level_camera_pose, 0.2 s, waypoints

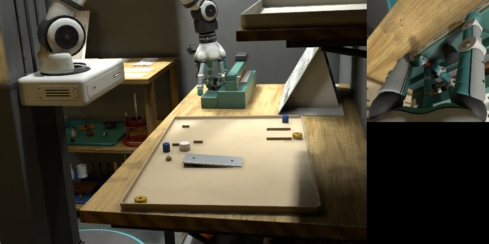R 82 382 1703, 9 100 -1, 97 -9 -24, 12, tips 0 -13 146, 100 -32 140, 8 11 146, -9 12 147, -90 -29 145. Base. Camera 438, -2 29 96, 100 6 0
R521595676509600499597491476012t500500500i500500500m500500500r500500500l500500500 B500500500

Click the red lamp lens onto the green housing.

R520596676508600499597491476000t500511494i501500500m495493496r507490494
